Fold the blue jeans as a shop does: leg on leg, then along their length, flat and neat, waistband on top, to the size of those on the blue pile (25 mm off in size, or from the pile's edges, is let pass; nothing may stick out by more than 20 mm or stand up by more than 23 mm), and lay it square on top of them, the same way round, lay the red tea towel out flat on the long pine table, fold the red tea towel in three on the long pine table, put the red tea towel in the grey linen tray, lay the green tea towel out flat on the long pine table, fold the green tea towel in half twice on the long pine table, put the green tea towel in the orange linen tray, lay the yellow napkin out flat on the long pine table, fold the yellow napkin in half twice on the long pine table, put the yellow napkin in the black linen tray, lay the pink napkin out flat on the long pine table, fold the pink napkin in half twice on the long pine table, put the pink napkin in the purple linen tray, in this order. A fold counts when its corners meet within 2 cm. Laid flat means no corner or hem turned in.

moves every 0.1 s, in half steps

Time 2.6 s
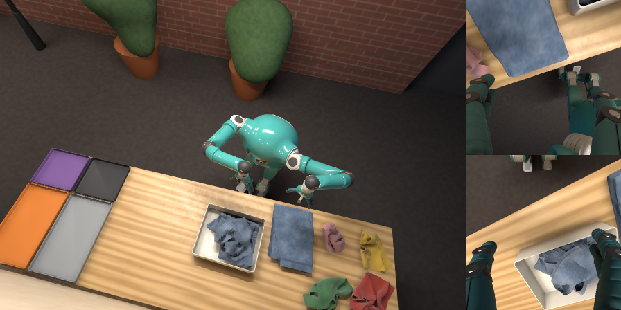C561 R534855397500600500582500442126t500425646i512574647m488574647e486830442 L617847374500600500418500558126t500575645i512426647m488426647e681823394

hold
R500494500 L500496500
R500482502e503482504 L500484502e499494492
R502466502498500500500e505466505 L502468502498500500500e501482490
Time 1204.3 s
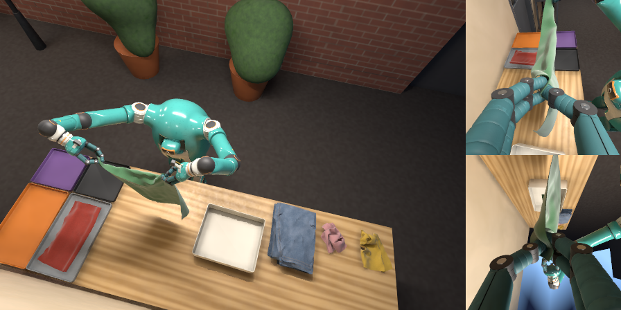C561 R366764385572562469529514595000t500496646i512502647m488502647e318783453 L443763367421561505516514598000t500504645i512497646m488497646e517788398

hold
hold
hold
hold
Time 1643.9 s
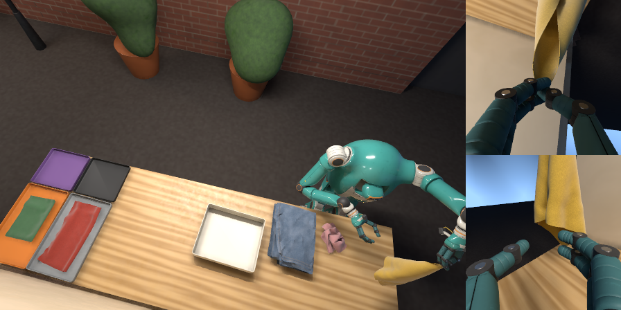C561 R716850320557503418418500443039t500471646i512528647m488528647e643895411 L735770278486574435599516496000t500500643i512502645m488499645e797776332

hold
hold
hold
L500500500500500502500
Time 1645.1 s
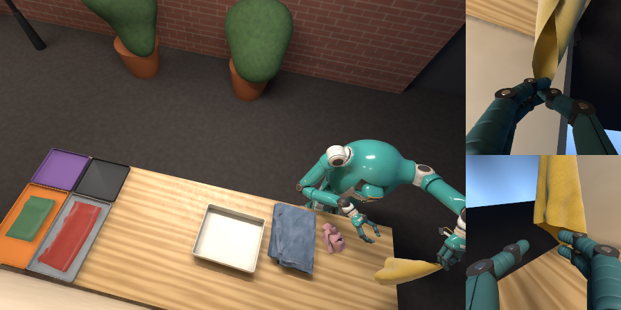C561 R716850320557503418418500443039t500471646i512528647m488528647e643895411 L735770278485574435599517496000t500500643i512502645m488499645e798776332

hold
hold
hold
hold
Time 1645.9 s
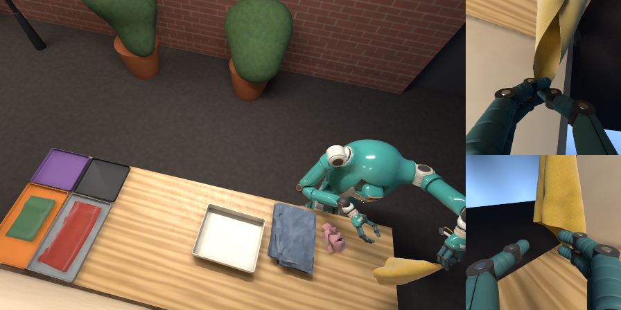C561 R716850320557503418418500443039t500471646i512528647m488528647e643895411 L735770278485574435599517496000t500500643i512502645m488499645e798776332

hold
hold
hold
hold
R494500500502498504500
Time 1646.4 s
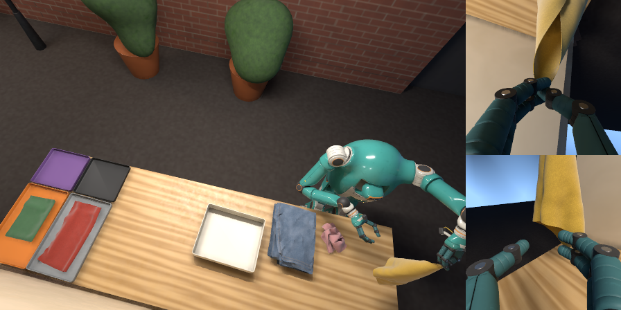C561 R716850320558503418418500442039t500471646i512528647m488528647e643895411 L735770278485574435599517496000t500499643i512502645m488499645e798776332

R486498502502496508500 L498498502
R478498504502494514500 L494496504
R474500506502490518500 L490494506500502500500
R468500506504486522500 L488494506
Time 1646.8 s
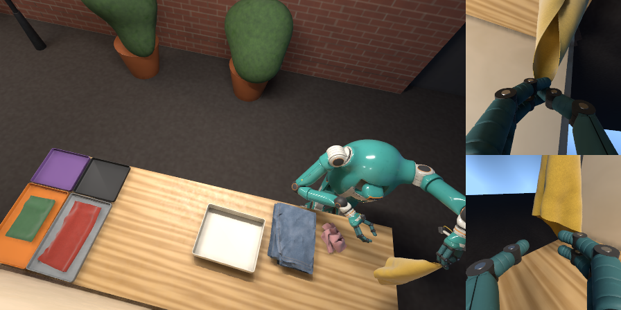C561 R711850321562511422422492438039t500471646i512528647m488528647e633889408 L734769279484574435599517495000t500500643i512502645m488499645e797775332

R462500504504484526500 L488494506500502500500
R458500506504484528500 L488494508498502500500
R456498510504484528500 L488492508
R456498510504484528500 L486490508
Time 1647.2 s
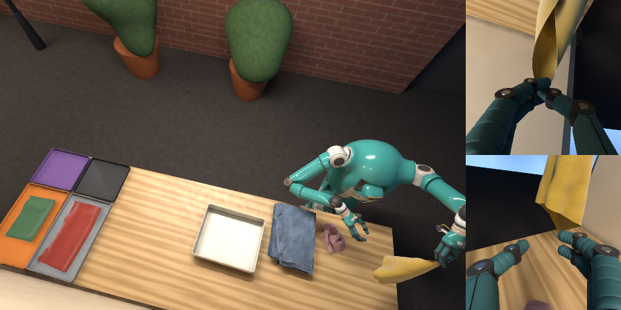C561 R702850323566527430433478429039t500471646i512528647m488528647e615872407 L731767280484574434598517494000t500499643i512502645m488499645e795774332

R456500506506484530500 L486490508500502500500
R456502506506484530500 L486492508
R458502508504484528500 L486492508498502502500
R460502508504484528500 L488492508498502502500
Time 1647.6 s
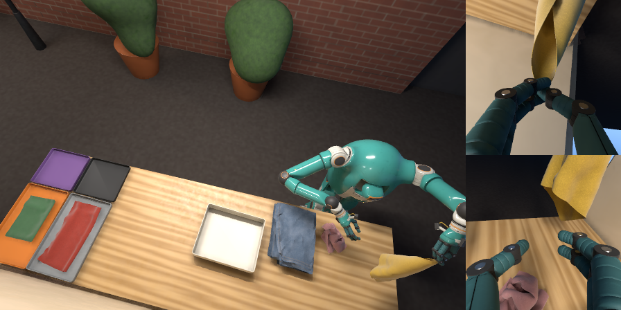C561 R693851325566544439448468421039t500471646i512528647m488528647e604853408 L728766282482573434598517492000t500499643i512502645m488499645e792773333

R462500506504484528500 L488490508498502500500
R460502506506486528500 L488492508
R458504506504486528500 L488492508500502500500
R458504506500492528500 L488492508
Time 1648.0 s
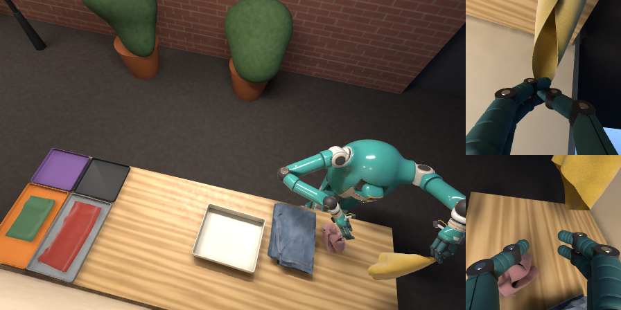C561 R684852327561559447464461415039t500471646i512528647m488528647e600842409 L725764284481573434598517491000t500499643i512502645m488499645e790772334

R458504506494498528500 L486492508498502502500
R458506506490504530500 L486492508
R460506506488508530500 L486492510498502500500
R462508506488508528500 L486490510
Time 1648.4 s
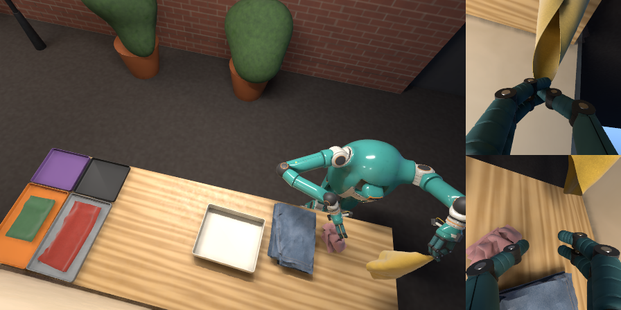C561 R675853328545566441472447420039t500471646i512528647m488528647e597835413 L722762285480572433598517489000t500499643i512502645m488499645e788771335

R462510506488508528500 L488490508498502500500
R460512506486508528500 L490490508
R460514506486508528500 L490492508500502500500
R462512504488508524500 L488492506500502500500
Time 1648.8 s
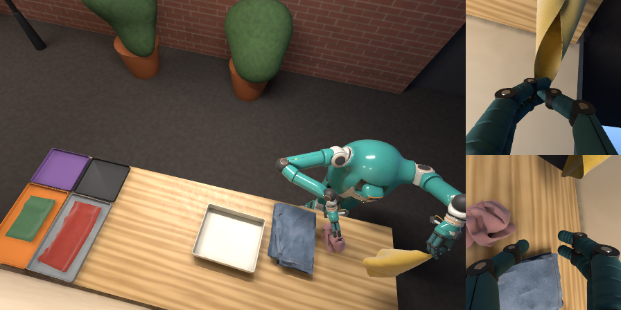C561 R666856329528567432479435427039t500471646i512528647m488528647e596831418 L720760287479572433598517488000t500499643i512502645m488499645e786769336

R468510502490508520500 L488494506
R476506502492506516500 L492496504498502500500
R486504502496502512500 L496496504
R494502502
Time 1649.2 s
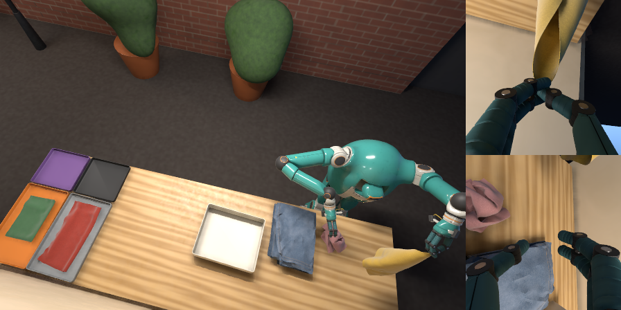C561 R661857329519567428484429431039t500471646i512528647m488528647e595830421 L718759288479571433598517487000t500499643i512502645m488499645e785768336

hold
hold
hold
hold
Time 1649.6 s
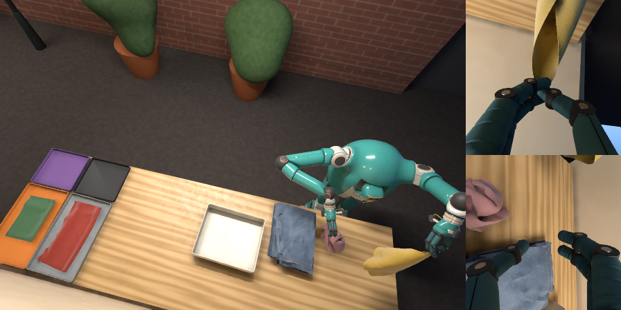C561 R661857329519567428484429431039t500471646i512528647m488528647e595829421 L718759288479571433598517487000t500499643i512502645m488499645e785768337

hold
hold
hold
hold
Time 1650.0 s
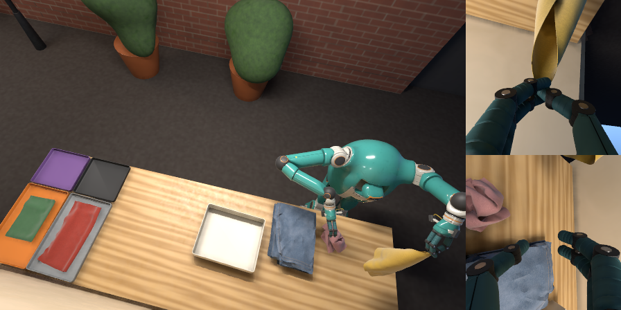C561 R661857329519567428484429431039t500471646i512528647m488528647e595829421 L718759288479571433598517487000t500499643i512502645m488499645e785768337

hold
hold
hold
hold
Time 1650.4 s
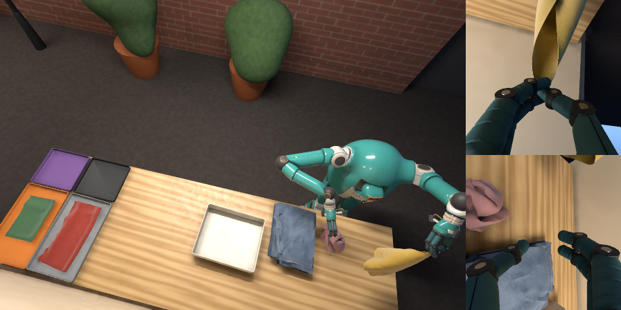C561 R661857329519567428484429431039t500471646i512528647m488528647e595829421 L718759288479571433598517487000t500499643i512502645m488499645e785768337

hold
hold
hold
hold
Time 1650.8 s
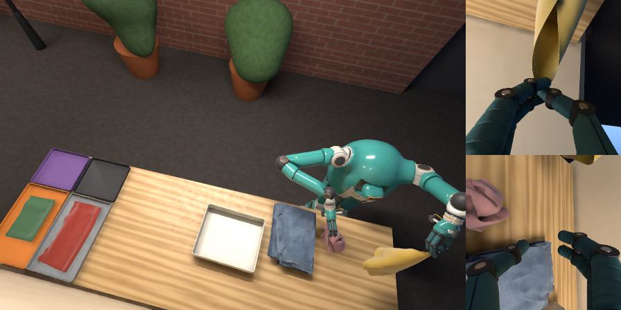C561 R661857329519567428484429431039t500471646i512528647m488528647e595829421 L718759288479571433598517487000t500499643i512502645m488499645e785768337

B500499500
B500498500
B500497500
B499496500
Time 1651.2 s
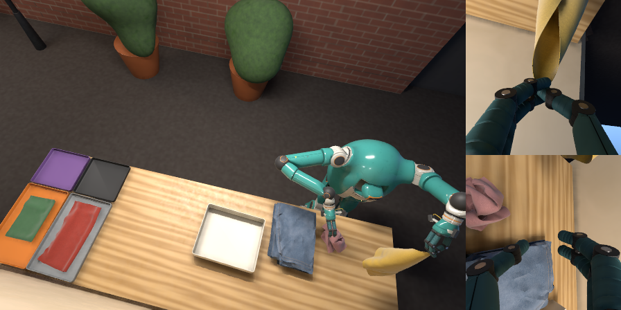C561 R660857329519567428484430431039t500471646i512528647m488528647e594829421 L717759288479571433598517487000t500499643i512502645m488499645e784768337

B499494500
B499493500
B499492500
B499491500
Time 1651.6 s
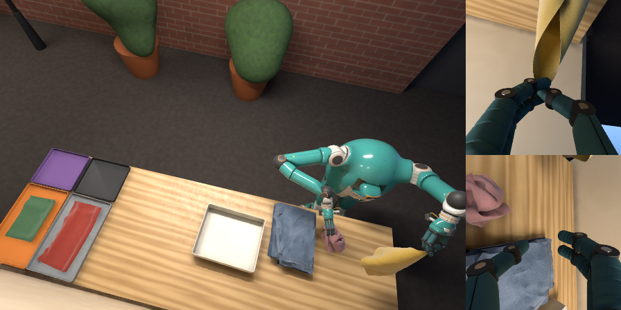C561 R657857331519567428484430431039t500471646i512528647m488528647e592829422 L714759290479571433598517487000t500499643i512502645m488499645e781768338

B499489500
B499488500
B499487500
B498486500
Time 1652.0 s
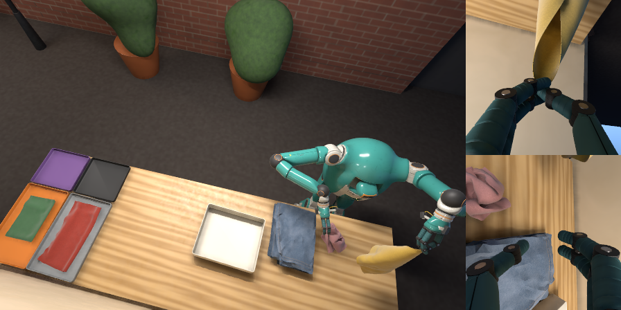C561 R652857332519567428484430431039t500471646i512528647m488528647e587829424 L709759291479571433598517487000t500499643i512502645m488499645e776768340

B498485500
B498484500
B498483500
B498482500
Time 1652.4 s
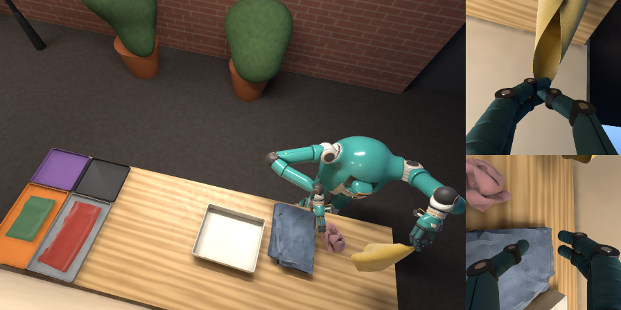C561 R645857335519567428484430431039t500471646i512528647m488528647e580829427 L702759294479571433598517487000t500499643i512502645m488499645e770768342

B498481500
B498480500
B498479500
B497477500
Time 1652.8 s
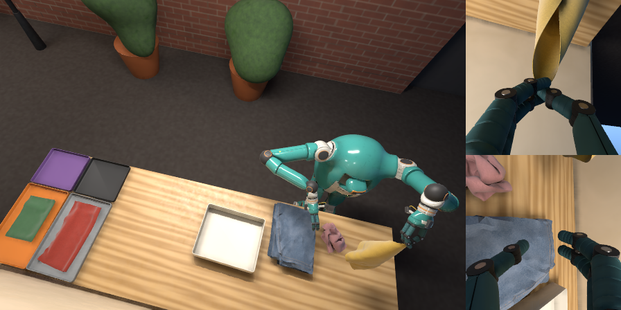C561 R637857338519567428484430431039t500471646i512528647m488528647e572829430 L694759297479571433598517487000t500499643i512502645m488499645e762768345

B497476501
B497475501
B497475500
B497474500
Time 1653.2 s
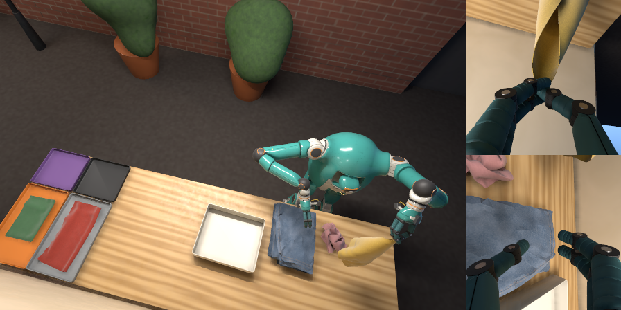C561 R627857342519567428484430431039t500471646i512528647m488528647e562829433 L684759301479571433598517487000t500499643i512502645m488499645e752768349

B497473500
B497472500
B497471500
B497470500
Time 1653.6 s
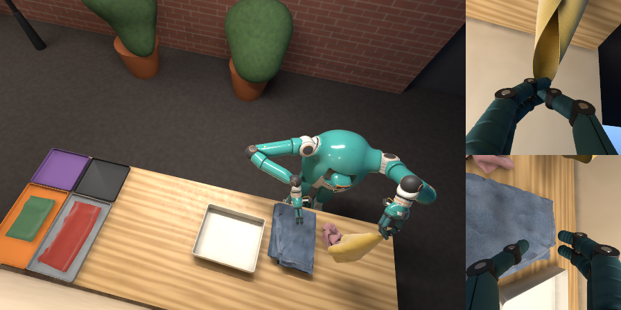C561 R615857346519567428485430431039t500471646i512528647m488528647e551829438 L672759305479571433598517487000t500499643i512502645m488499645e740768353

B497469500
B496468500
B496467500
B496467500
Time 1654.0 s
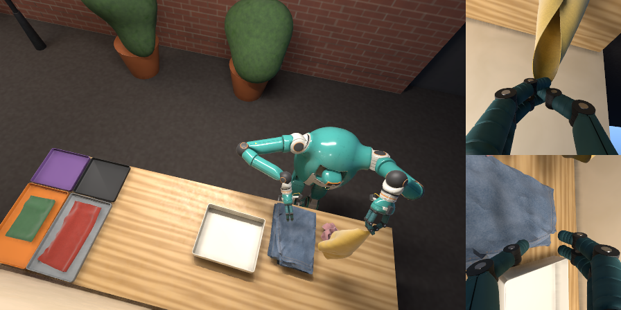C561 R602857351519567428485429431039t500471646i512528647m488528647e538829442 L659759310479571433598517487000t500499643i512502645m488499645e727768358

B496467500
B496466500
B497465501
B496464501
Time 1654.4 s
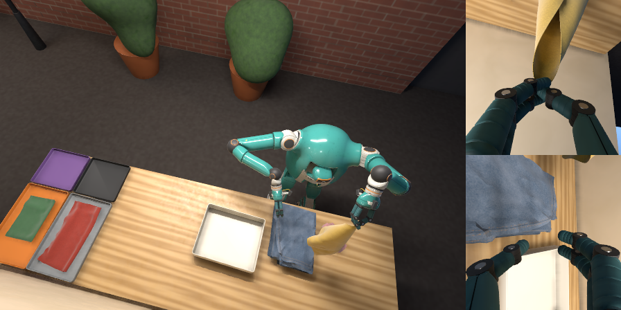C561 R588857356519567428485429431039t500471646i512528647m488528647e524829448 L645759316479571433598517487000t500499643i512502645m488499645e713768363

B496463500
B496463500
B496463500
B495462500
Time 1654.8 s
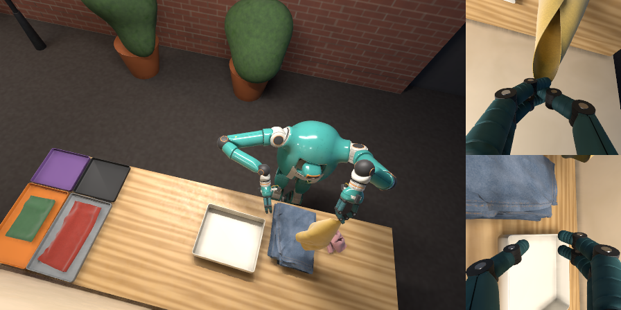C561 R572857362519567428485430431039t500471646i512528647m488528647e508829453 L630759321479571433598517487000t500499643i512502645m488499645e698768369

B495461500
B496461500
B496461500
B496460500
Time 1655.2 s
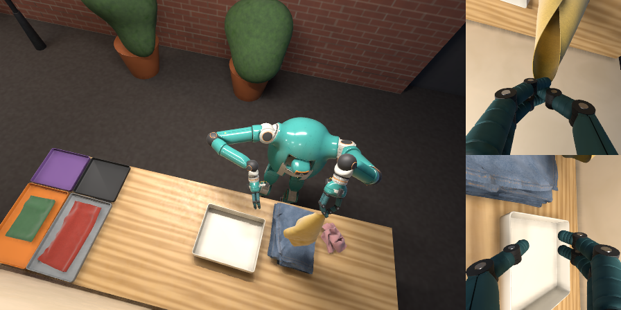C561 R556857368519567428485430431039t500471646i512528647m488528647e492829459 L614759327479571433598517487000t500499643i512502645m488499645e682768375

B496460500
B495460500
B495459501
B495459501
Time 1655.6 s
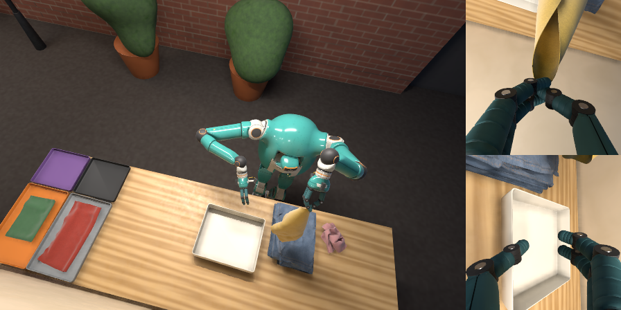C561 R540857374519567428485429431039t500471646i512528647m488528647e476829465 L597759334479571433598517487000t500499643i512502645m488499645e666768381

B496459500
B496459500
B495459500
B495458500
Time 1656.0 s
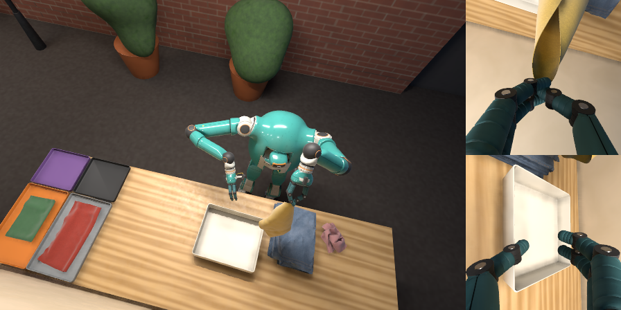C561 R523857380519567428485430431039t500471646i512528647m488528647e459829471 L580759340479571433598517487000t500499643i512502645m488499645e649768388

R500500502498502500500 B495458500
B495458500
R500500498500500500500 B495459500
B496459500
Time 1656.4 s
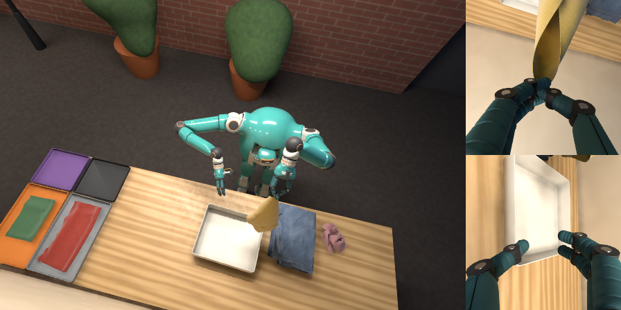C561 R506857387519566427484429431039t500471646i512528647m488528647e442830478 L563759346479571433598517487000t500499643i512502645m488499645e632768394

B496458500
B495458501
B495459501
R500500502 B495459500
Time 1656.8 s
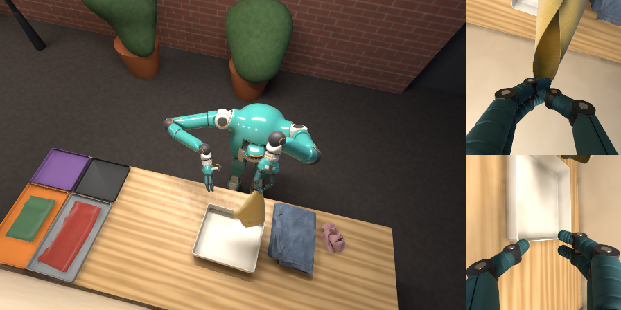C561 R489857393519566427484429431039t500471646i512528647m488528647e425830484 L546759353479571433598517487000t500499643i512502645m488499645e615768401

B496459500
B496459500
B495460500
B495460500
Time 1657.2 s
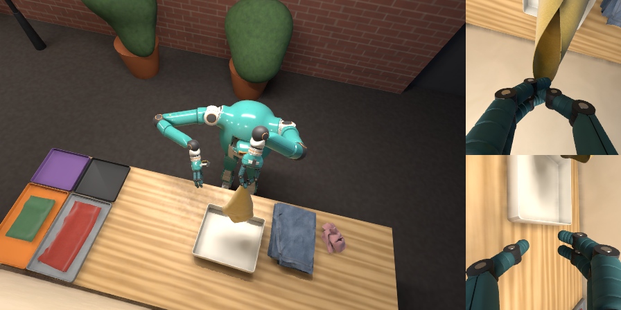C561 R472857399519566428484429431039t500471646i512528647m488528647e408830490 L529759358479571433598517487000t500499643i512502645m488499645e598768407

B496460500
B496461500
B496461500
B495461500
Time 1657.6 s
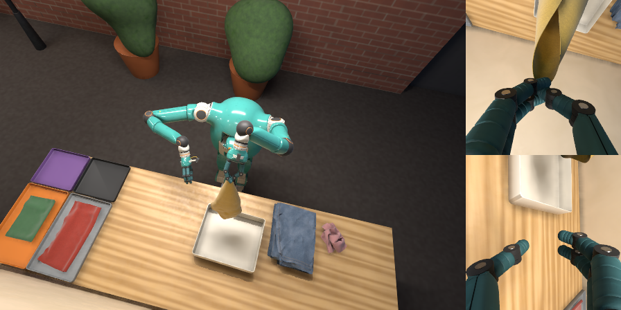C561 R456857405519566428484429431039t500471646i512528647m488528647e392830496 L513759364479571433598517487000t500499643i512502645m488499645e582768413

B495462501
B496463501
B496463500
B496463500
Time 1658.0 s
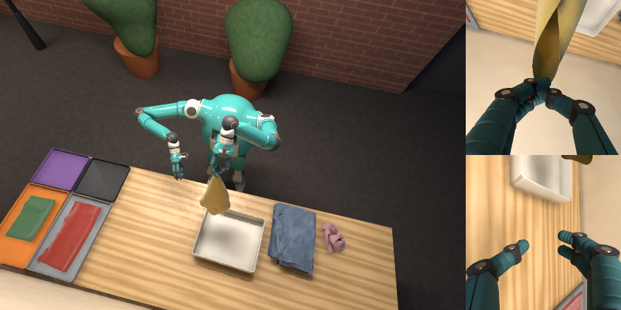C561 R441857411519566428485429431039t500471646i512528647m488528647e376829502 L498759370479571433598517487000t500499643i512502645m488499645e566768419

B496464500
B496465500
B496466500
B496466500
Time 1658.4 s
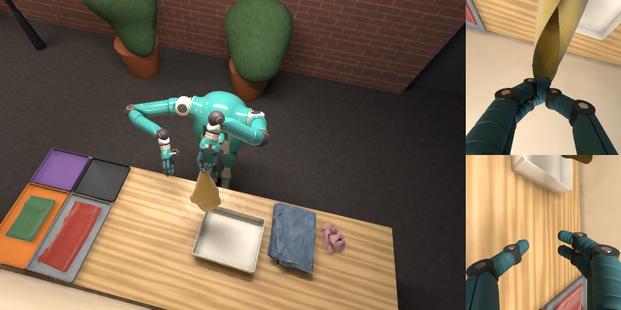C561 R426857416519566428485429431039t500471646i512528647m488528647e362830507 L484759376479571433598517488000t500499643i512502645m488499645e552768424

B496467500
B497468500
L500500500 B497468500
B496469500
